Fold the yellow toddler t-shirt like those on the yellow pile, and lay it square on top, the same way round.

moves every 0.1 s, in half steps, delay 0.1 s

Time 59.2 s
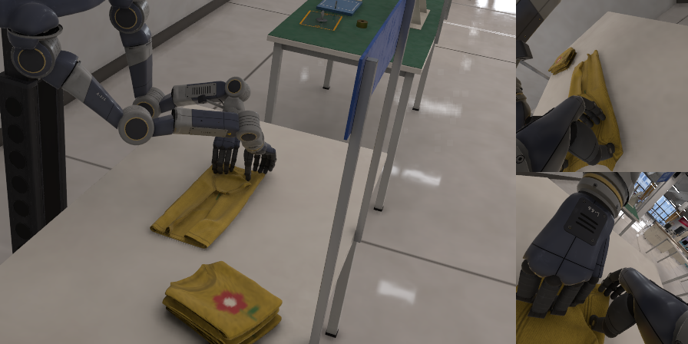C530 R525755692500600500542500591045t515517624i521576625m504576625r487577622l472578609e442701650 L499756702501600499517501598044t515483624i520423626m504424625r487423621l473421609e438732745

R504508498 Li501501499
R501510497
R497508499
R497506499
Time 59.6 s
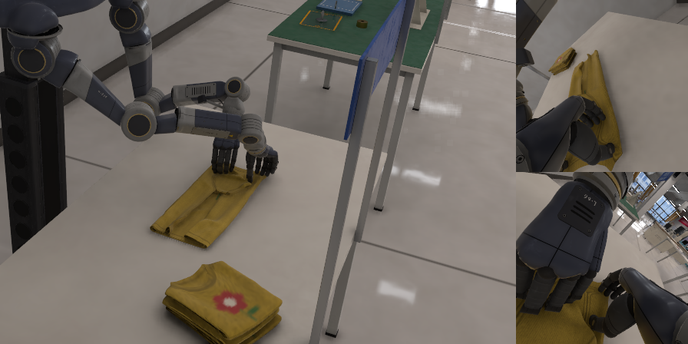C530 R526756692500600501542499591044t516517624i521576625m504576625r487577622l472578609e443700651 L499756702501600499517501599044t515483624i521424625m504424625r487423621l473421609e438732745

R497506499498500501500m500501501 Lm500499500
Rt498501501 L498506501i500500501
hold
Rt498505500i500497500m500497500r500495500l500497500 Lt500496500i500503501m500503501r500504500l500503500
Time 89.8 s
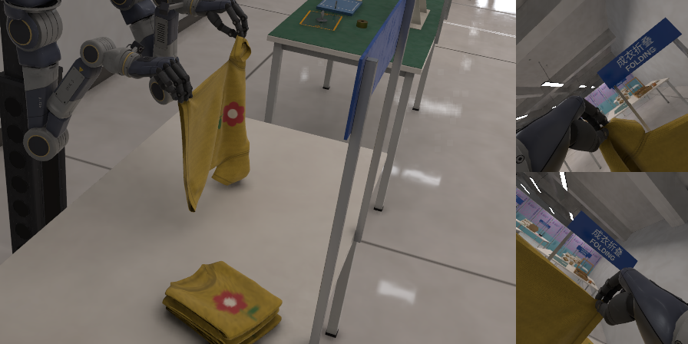C530 R476663621568567472562426474000t515544622i520556625m504553624r487551621l472552609e388716644 L504646689569567472438574526000t515456622i523445626m503447625r487452622l472450609e457705727

R500470500 L500468500497500495500
R498482501500500496500 L500480500498500496500
R498494501
R498500501500500500500
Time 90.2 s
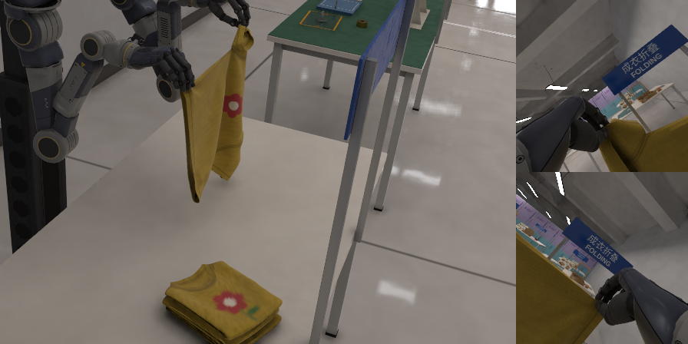C530 R476658621571564471559423475000t515544622i520556625m504553624r487551621l472552609e392716642 L505640689571564471441577525000t515456622i523445626m503447625r487452622l472450609e460703725

hold
hold
hold
hold
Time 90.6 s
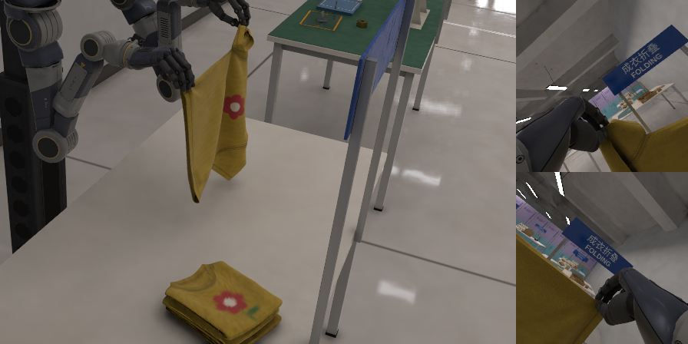C530 R476658621571564471559423475000t515544622i520556625m504553624r487551621l472552609e392716642 L505640689571564471441577525000t515456622i523445626m503447625r487452622l472450609e460703725

hold
hold
hold
hold
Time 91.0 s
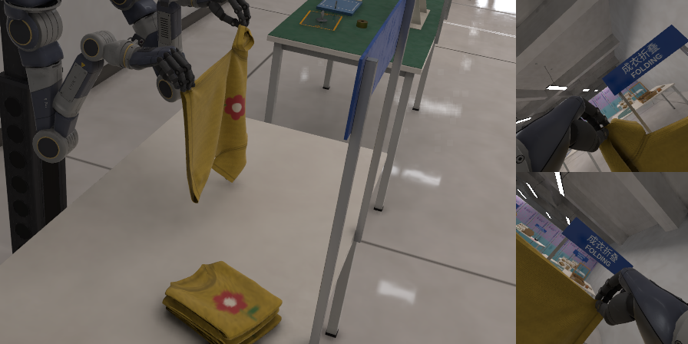C530 R476658621571564471559424475000t515544622i520556625m504553624r487551621l472552609e392716642 L505640689571564471441577525000t515456622i523445626m503447625r487452622l472450609e460703725

hold
hold
hold
hold
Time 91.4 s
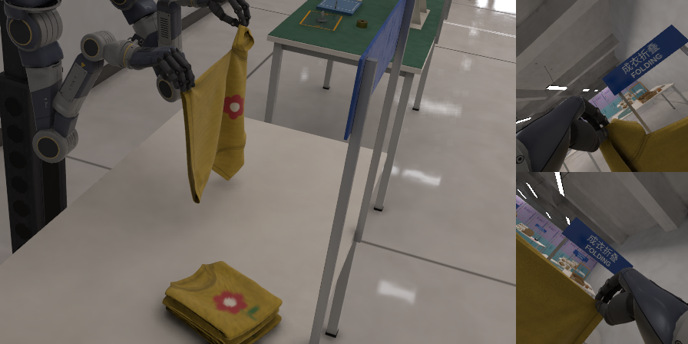C530 R476658621571564471559424475000t515544622i520556625m504553624r487551621l472552609e392716642 L505640689571564471441577525000t515456622i523445626m503447625r487452622l472450609e460703725

hold
hold
hold
hold
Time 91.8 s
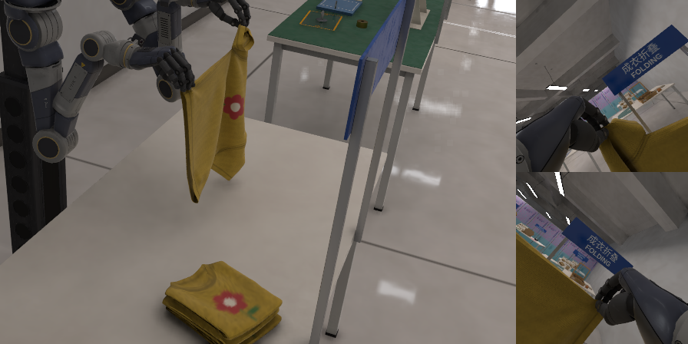C530 R476658621571564471559424475000t515544622i520556625m504553624r487551621l472552609e392716642 L505640689571564471441577525000t515456622i523445626m503447625r487452622l472450609e460703725

hold
hold
hold
hold
hold
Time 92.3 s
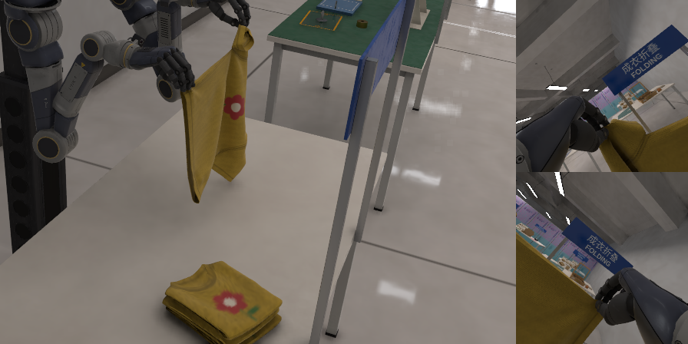C530 R476658621571564471559424475000t515544622i520556625m504553624r487551621l472552609e392716642 L505640689571564471441577525000t515456622i523445626m503447625r487452622l472450609e460703725

hold
hold
hold
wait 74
B497500500
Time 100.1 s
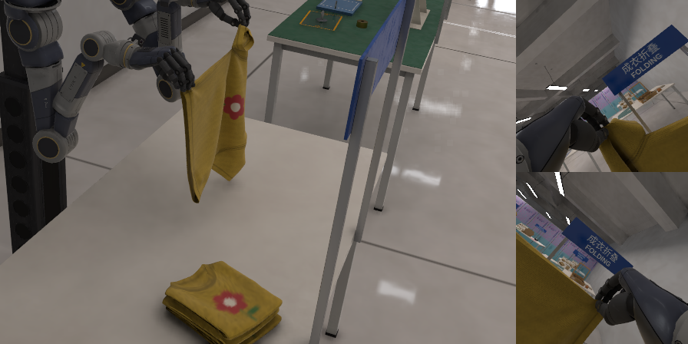C530 R476658621571564471559424475000t515544622i520556625m504553624r487551621l472552609e392716642 L505640689571564471441577525000t515455622i523445626m503447625r487452622l472450609e460703725

B488500500
B476500500
L487494504 B464500500
B453500500
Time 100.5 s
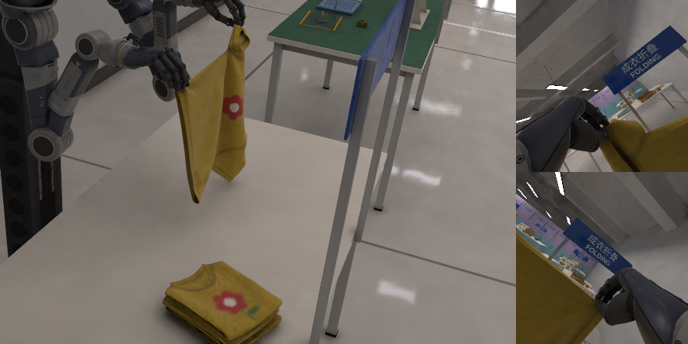C530 R468659624571565471560424475000t515544622i520556625m504553624r487551621l472552609e383716646 L497641692571564471440576525000t515455622i523445626m503447625r487452622l472450609e452703728

B445500499
B440500499
B438500500
B439500500
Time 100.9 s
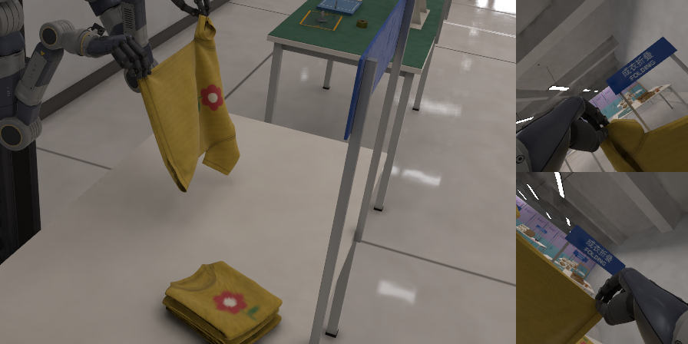C530 R443658635571564471559423475000t515544622i520556625m504553624r487551621l472552609e359716656 L471640703571564471441577525000t515455622i523445626m503447625r487452622l472450609e428703738

B442500499
B447500499
B455500500
B465500500
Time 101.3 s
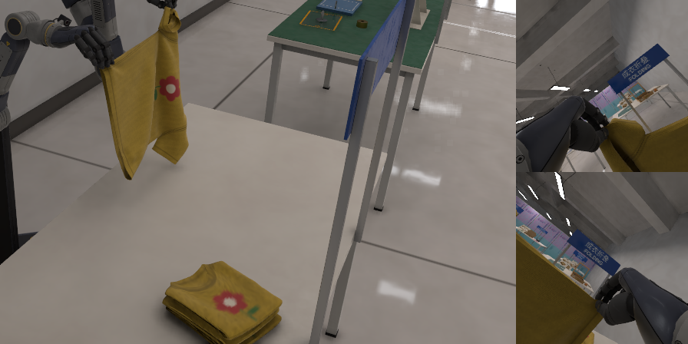C530 R421658644571564471559423475000t515544622i520556625m504553624r487551621l472552609e337716665 L449640712571564471441577525000t515455622i523445626m503447625r487452622l472450609e406703747

R504500498 B477500500
B490500500
hold
hold
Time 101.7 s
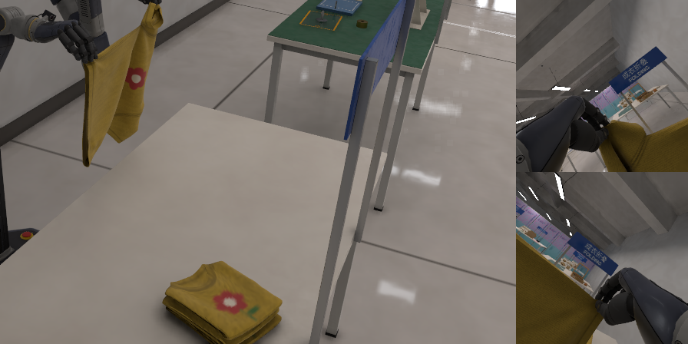C530 R415658646571564471559423475000t515544622i520556625m504553624r487551621l472552609e332716667 L444640714571564471441577525000t515455622i523445626m503447625r487452622l472450609e400703750

hold
hold
hold
R495498503 L495498503
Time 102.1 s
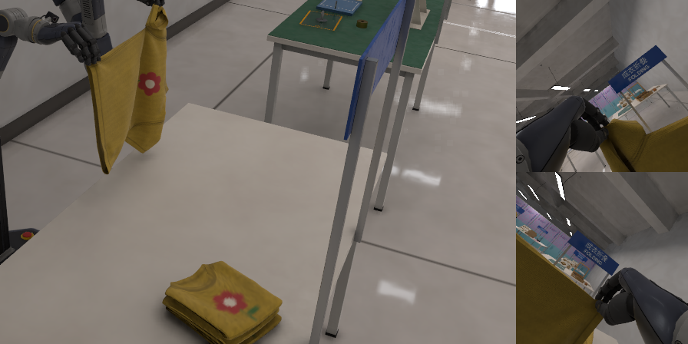C530 R416658646571564471559423475000t515544622i520556625m504553624r487551621l472552609e332716667 L444640714571564471441577525000t515455622i523445626m503447625r487452622l472450609e400703750

hold
hold
hold
hold
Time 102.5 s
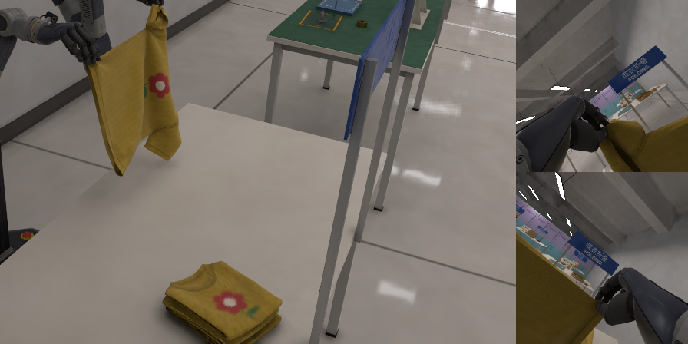C530 R416658645571564471559424475000t515544622i520556625m504553624r487551621l472552609e332716667 L445641714571564471441577525000t515455622i523445626m503447625r487452622l472450609e400703750

hold
hold
hold
hold
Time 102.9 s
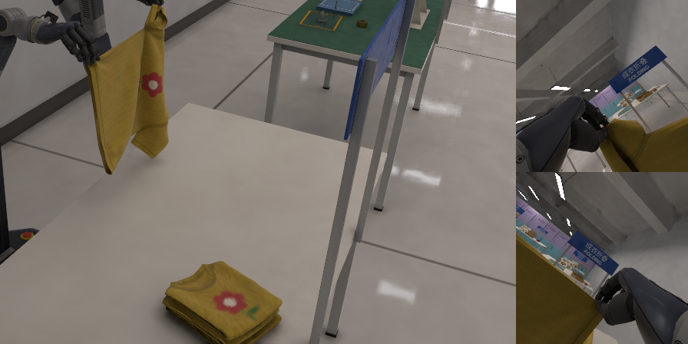C530 R416658646571564471559423475000t515544622i520556625m504553624r487551621l472552609e332716667 L444640714571564471441577525000t515455622i523445626m503447625r487452622l472450609e400703750

hold
hold
hold
hold
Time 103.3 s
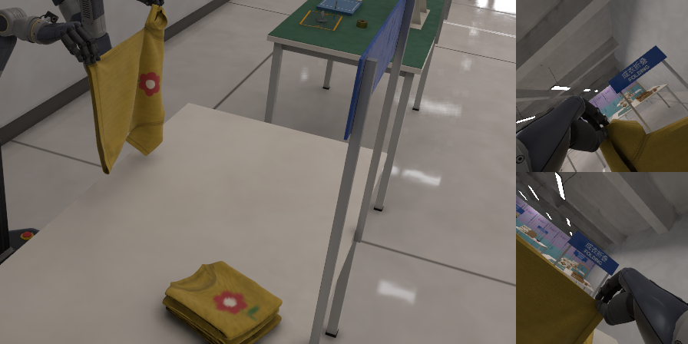C530 R416658646571564471559424475000t515544622i520556625m504553624r487551621l472552609e332716667 L445640714571564471441577525000t515455622i523445626m503447625r487452622l472450609e400703750

hold
hold
hold
hold
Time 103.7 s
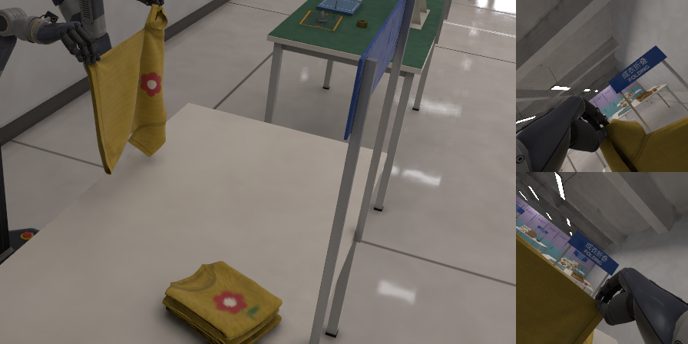C530 R416658646571564471559424475000t515544622i520556625m504553624r487551621l472552609e332716667 L445640714571564471441577525000t515455622i523445626m503447625r487452622l472450609e400703750

hold
hold
hold
hold
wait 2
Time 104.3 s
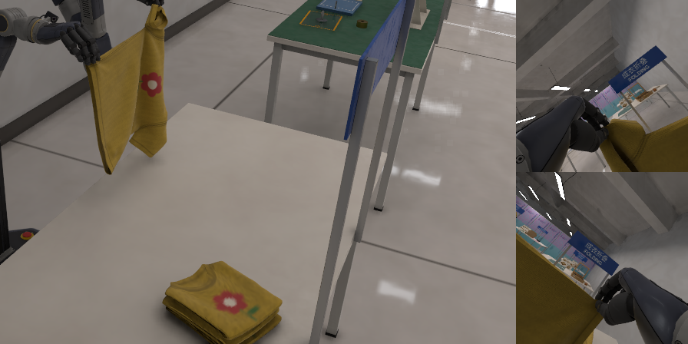C530 R416658646571564471559424475000t515544622i520556625m504553624r487551621l472552609e332716667 L445640714571564471441577525000t515455622i523445626m503447625r487452622l472450609e400703750

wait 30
R513508494 L511508495501500502500
R529518486501500502500 L528516489
R540526481502500504500 L540526483502500504500
R548532479502500504500 L548534479502500504500
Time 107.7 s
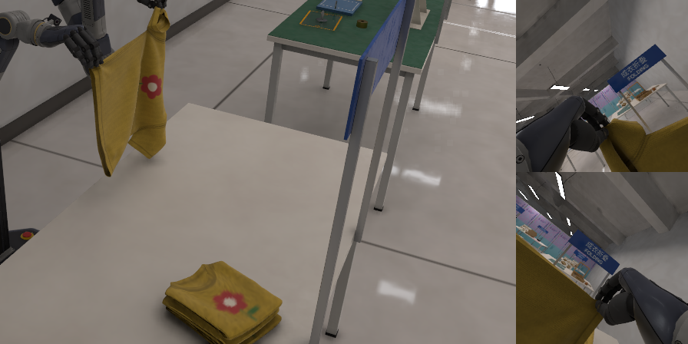C530 R420661643570565471560424474000t515544622i520556625m504553624r487551621l472552609e332716667 L449643712570565471440576525000t515455622i523445626m503447625r487452622l472450609e398705752

R552540475502500504500 L552542475502500504500
R556546473503500505500 L554546474500500504500
R557552470503500505500 L556550473501500506500
R557556470503500505500 L558554472503500505500
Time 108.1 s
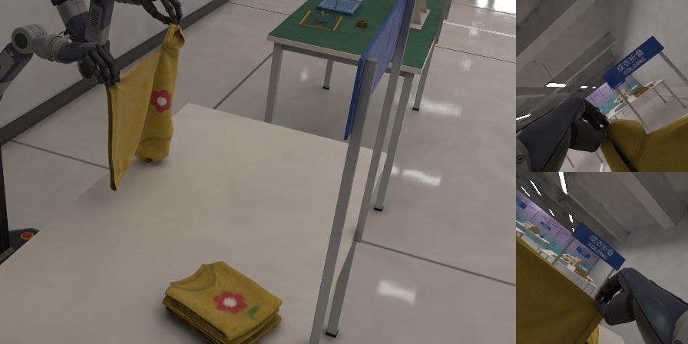C530 R433671637567569472563428473000t515544622i520556625m504553624r487551621l472552609e334715666 L461653706567569472437573526000t515455622i523445626m503447625r487452622l472450609e394708755

R555556471501500506500 L555558471503500505500
R553554472501500506500 L551556473503500505500
R546552476502500504500 L546552476502500504500
R539548479502500504500 L540548481500500504500
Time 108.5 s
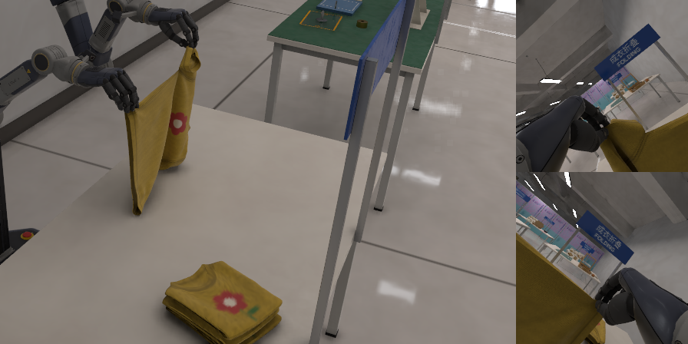C530 R445684630564573474567431472000t515544622i520556625m504553624r487551621l472552609e337715664 L473666699564572474433569528000t515455622i523445626m503447625r487452622l472450609e392709756

R530540483502500504500 L531540485500500504500
R523530487 L523530489501500502500
R510516493501502502500 L511516495
R502504499
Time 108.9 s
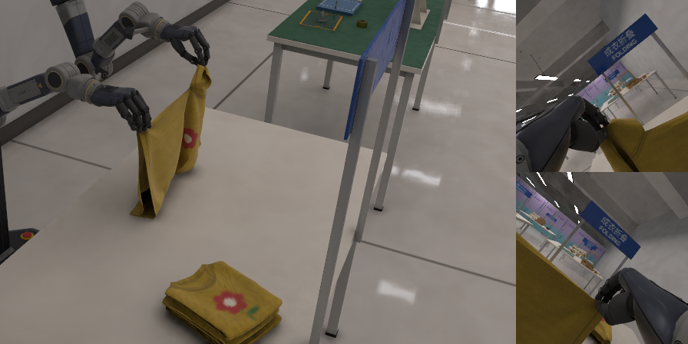C530 R451692626562574474568433471000t515544622i520556625m504553624r487551621l472552609e338714663 L480675695562574474431567529000t515455622i523445626m503447625r487452622l472450609e392709757

R497498504500500500500
hold
L498498501
hold
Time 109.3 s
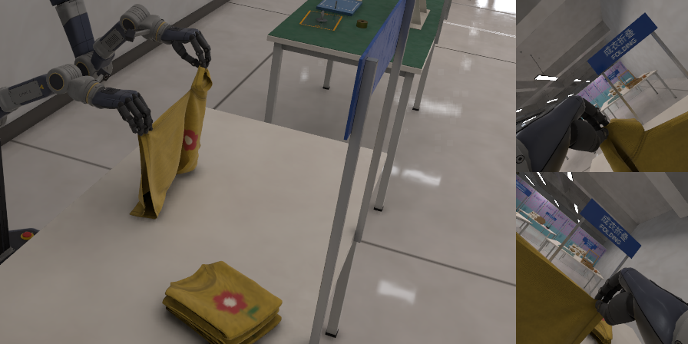C530 R451692627562575474568433471000t515544622i520556625m504553624r487551621l472552609e338714663 L480675695562574474432567529000t515455622i523445626m503447625r487452622l472450609e392709757

L500498500
hold
hold
hold
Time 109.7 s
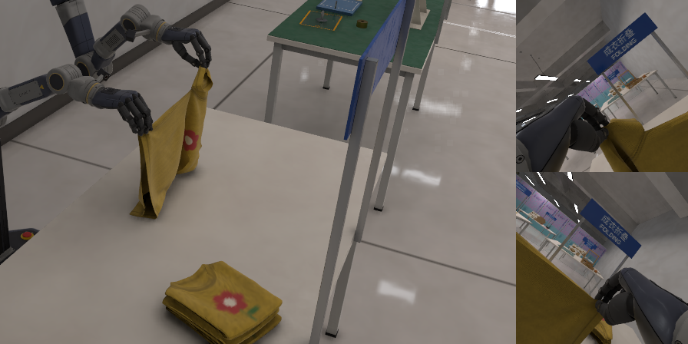C530 R452692627561575474569433471000t515544622i520556625m504553624r487551621l472552609e338714663 L480675695562574474432567529000t515455622i523445626m503447625r487452622l472450609e392709757

hold
L498498501
hold
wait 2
R511508495 L509508496501500502500
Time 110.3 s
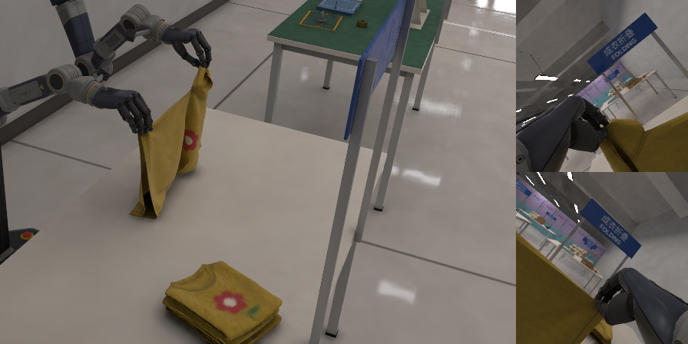C530 R452692627561575474569433471000t515544622i520556625m504553624r487551621l472552609e338714663 L480675695562574474432567529000t515455622i523445626m503447625r487452622l472450609e392709757

R523520487501500502500 L521518488502500504500
R533528482502500504500 L533528482502500504500
R541532478503500505500 L539534479503500505500
R544538476501500506500 L544538476501500506500
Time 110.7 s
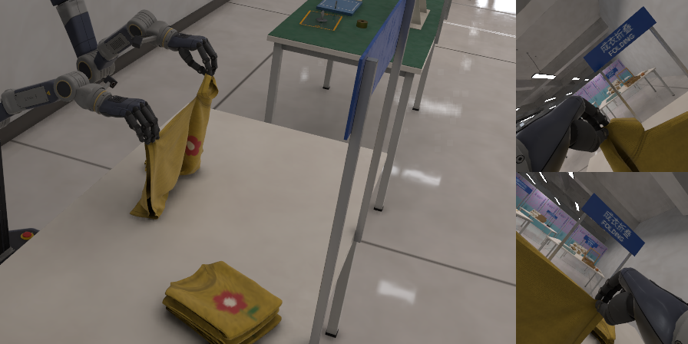C530 R459699623559577476571436470000t515544622i520556625m504553624r487551621l472552609e343712661 L487681691559577476429564530000t515455622i523445626m503447625r487452622l472450609e395707755

R547542473501500506500 L547544473501500506500
R550546471503500507500 L549548472503500505500
R551548473503500507500 L550550471503500505500
R552550475503500505500 L551550473503500507500
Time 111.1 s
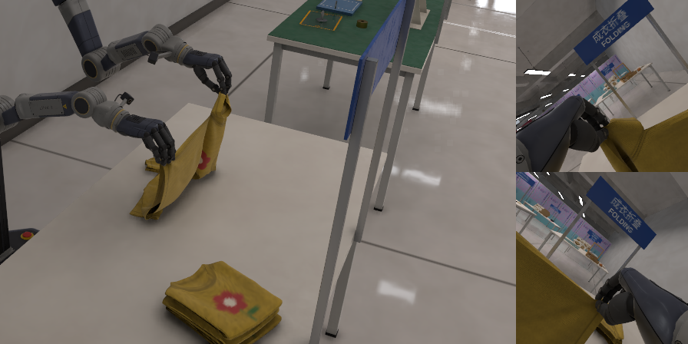C530 R470709616555581477574441468000t515544622i520556625m504553624r487551621l472552609e351708657 L498692685555580477426560531000t515455622i523445626m503447625r487452622l472450609e400704752

R549548476503500505500 L548548475503500505500
R543544479503500505500 L543544479500500504500
R538538482500500504500 L538540482500500504500
R531530485499500503500 L530532483502500504500
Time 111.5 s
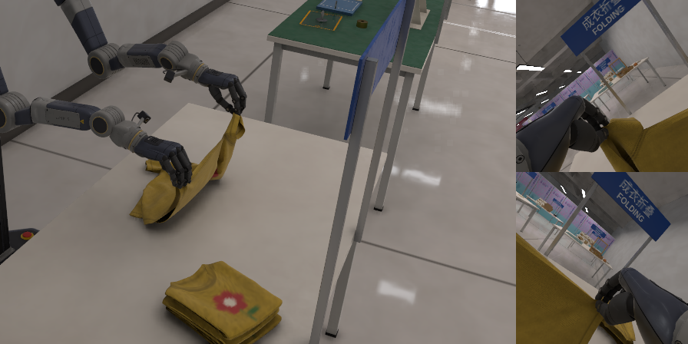C530 R480720611551583479577445467000t515544622i520556625m504553624r487551621l472552609e360702653 L509702679551583479423556532000t515455622i523445626m503447625r487452622l472450609e405698748

R522524490501500502500 L521524488502500504500
R511512495 L511512495
hold
hold
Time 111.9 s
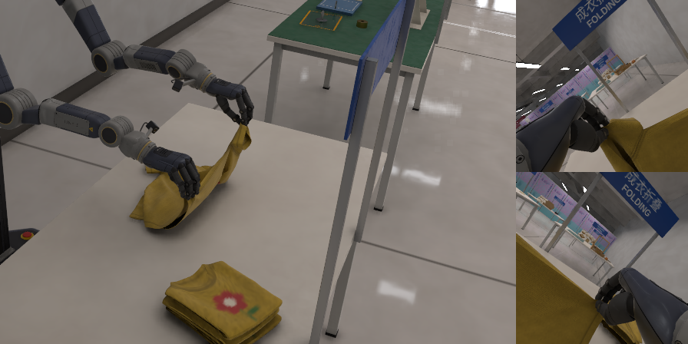C530 R484724609550584479577446467000t515544622i520556625m504553624r487551621l472552609e363700652 L512706677550584479422554533000t515455622i523445626m503447625r487452622l472450609e407696746

hold
hold
hold
hold
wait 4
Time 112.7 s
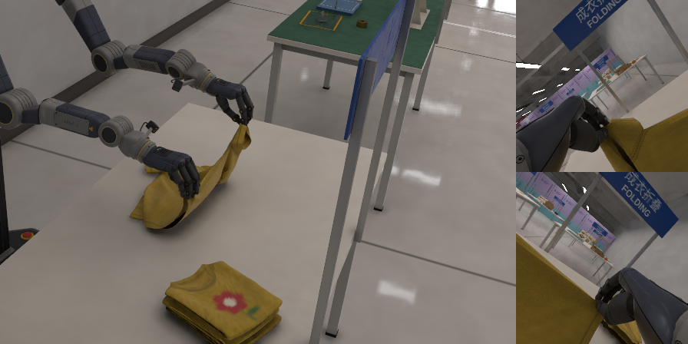C530 R484723609550584479577446467000t515544622i520556625m504553624r487551621l472552609e363700652 L512706677550584479423554532000t515455622i523445626m503447625r487452622l472450609e407696746

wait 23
L496498502
R496498502 L495498503 B501500500
R495498503 L495498503 B502500500
R493498503 L493498503 B503500500
R491500504 L491498504 B504500500
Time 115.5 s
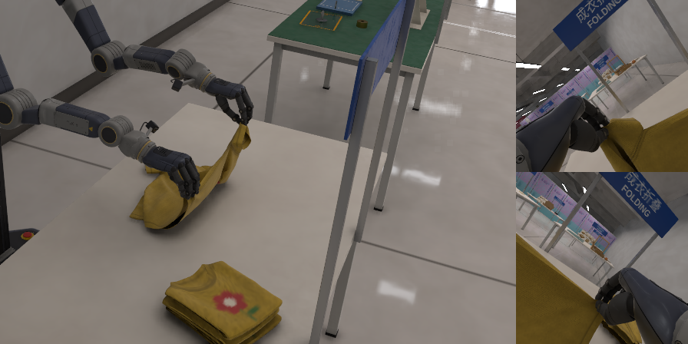C530 R484723609550584479577446467000t515544622i520556625m504553624r487551621l472552609e363700652 L512706677550584479423554532000t515455622i523445626m503447625r487452622l472450609e407697746

R489498505 L491498504 B505500500
R489498505 L489498505 B505500500
R487498504 L487498506 B506500500
R485498505 L486498507 B507500500
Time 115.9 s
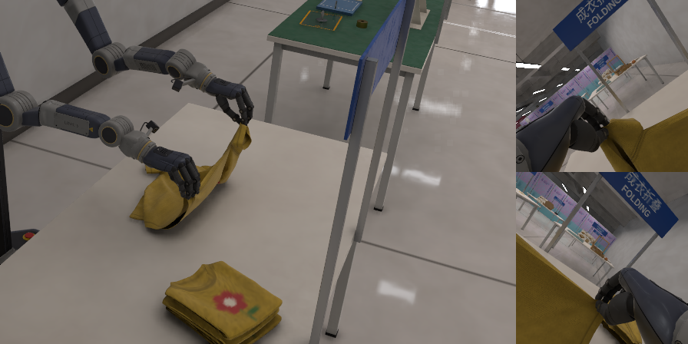C530 R484724609550584479577446467000t515544622i520556625m504553624r487551621l472552609e363702652 L512706677550584479423554532000t515455622i523445626m503447625r487452622l472450609e408698746

R486498507 L484498508 B507500500
R484500508 L484500508 B508500500
R479498508 L482498509 B509500500
R479496508 L479500508 B510500500
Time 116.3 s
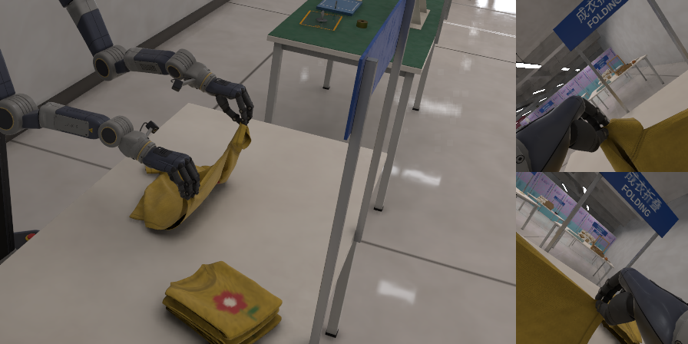C530 R483723609550584479577445467000t515544622i520556625m504553624r487551621l472552609e363704651 L512706677550584479423554532000t515455622i523445626m503447625r487452622l472450609e409701746

R480500510 L479498508 B510500500
R478498510 L478498509 B511500500
R476498510 L476498510 B512500500
R476498510 L474500510 B512500500
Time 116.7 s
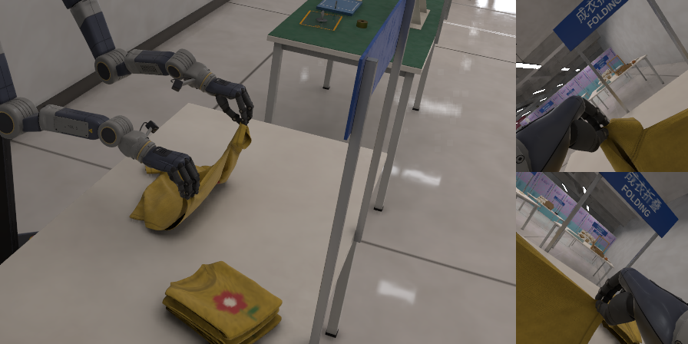C530 R483723609550584479577445467000t515544622i520556625m504553624r487551621l472552609e364707651 L512706677550584479423554532000t515455622i523445626m503447625r487452622l472450609e410703746

R477500511 L476498510 B512500500
R474498510 L475498512 B513500500
R472498511 L473498513 B514500500
R470500512 L470500512 B515500500
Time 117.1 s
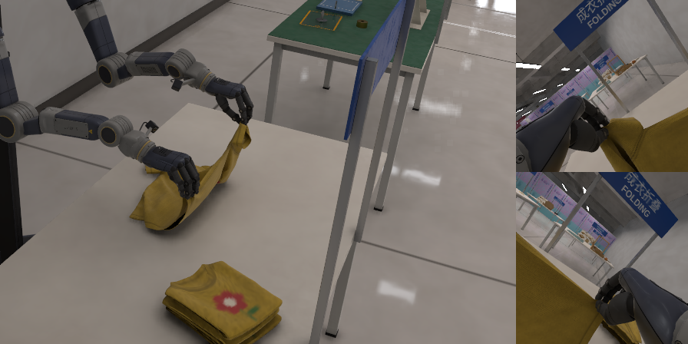C530 R483723609550584479577445467000t515544622i520556625m504553624r487551621l472552609e364710651 L512706678550584479423554532000t515455622i523445626m503447625r487452622l472450609e411706746

R472498511 L470500512 B515500500
R472498511 L470498512 B515500500
R469500513 L470498512 B515500500
R467498514 L469498513 B516500500
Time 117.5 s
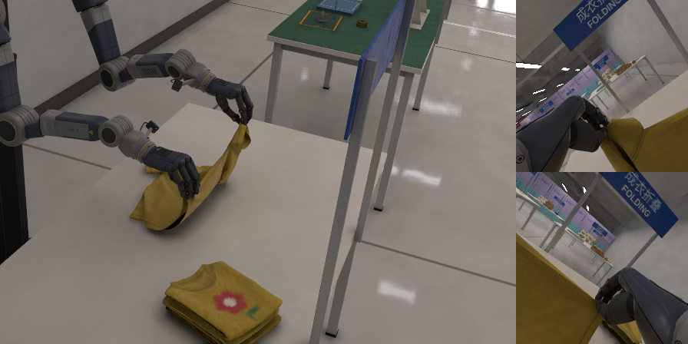C530 R483724609550584479577446467000t515544622i520556625m504553624r487551621l472552609e365712651 L512706678550584479423554532000t515455622i523445626m503447625r487452622l472450609e413709746

R469498513 L468498511 B516500500
R469500513 L469500513 B517500500
R469500513 L469500513 B517500500
R469498513 L469498513 B517500500
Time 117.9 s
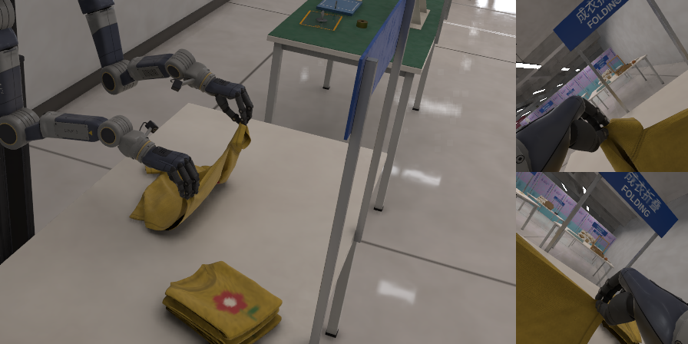C530 R483724609550584479577445467000t515544622i520556625m504553624r487551621l472552609e365714651 L512706677550584479423554532000t515455622i523445626m503447625r487452622l472450609e415712746

R467498514 L467498514 B517500500
R467498514 L465498515 B517500500
R467500514 L467500514 B517500500
R467500514 L467500514 B517500500
